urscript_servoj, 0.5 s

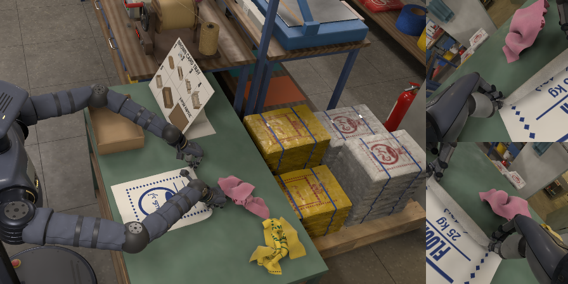R joints 81 25 -93 58 72 -46 25, 732 -145 862, -2 0 -100, 96 28 -1, 0, tips 19 40 125, 25 53 126, 7 50 126, -10 43 56, -22 42 51. L joints 89 13 -110 56 72 -46 51, 731 70 863, -1 0 -100, -99 10 1, 0, tips 14 -44 123, 25 -52 126, 5 -44 122, -10 -43 56, -22 -42 51. Torso joints 664. Base. Camera 226 -1037 2270, 33 62 -72, 93 -36 11
servoj([1.4147, 0.4283, -1.6262, 1.0177, 1.2582, -0.8018, 0.4424]) # right
rq_move(255) # right
set_thumb([0.019, 0.040, 0.125]) # right
set_index([0.025, 0.053, 0.126]) # right
set_middle([0.007, 0.050, 0.126]) # right
set_ring([-0.010, 0.043, 0.056]) # right
set_little([-0.022, 0.042, 0.051]) # right
servoj([1.5448, 0.2221, -1.9149, 0.9742, 1.2484, -0.7970, 0.8974]) # left
rq_move(255) # left
set_thumb([0.014, -0.044, 0.123]) # left
set_index([0.025, -0.052, 0.126]) # left
set_middle([0.005, -0.044, 0.122]) # left
set_ring([-0.010, -0.043, 0.056]) # left
set_little([-0.022, -0.042, 0.051]) # left
set_torso([0.664])
set_base([0.000, 0.000, 0.0000])

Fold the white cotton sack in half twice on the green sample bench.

servoj([1.4013, 0.4008, -1.6276, 0.9583, 1.2660, -0.7803, 0.4114]) # right
set_thumb([0.017, 0.067, 0.114]) # right
set_index([0.021, 0.041, 0.121]) # right
set_middle([0.005, 0.039, 0.119]) # right
set_little([-0.021, 0.041, 0.051]) # right
servoj([1.5246, 0.1987, -1.9198, 0.9080, 1.2638, -0.7718, 0.8574]) # left
set_thumb([0.018, -0.065, 0.114]) # left
set_index([0.020, -0.037, 0.120]) # left
set_middle([0.005, -0.039, 0.120]) # left
set_little([-0.021, -0.041, 0.052]) # left
